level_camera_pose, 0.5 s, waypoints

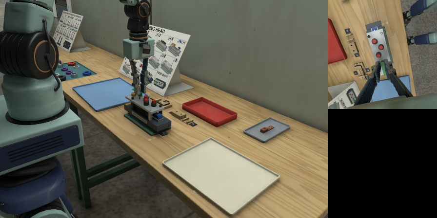R -85 393 964, 0 100 -1, -79 0 -61, 15. Base. Camera 522, 0 45 90, 100 -1 0
R479598491500600499421500439015 B500500500

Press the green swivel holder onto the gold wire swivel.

R478599491500600499421500439008
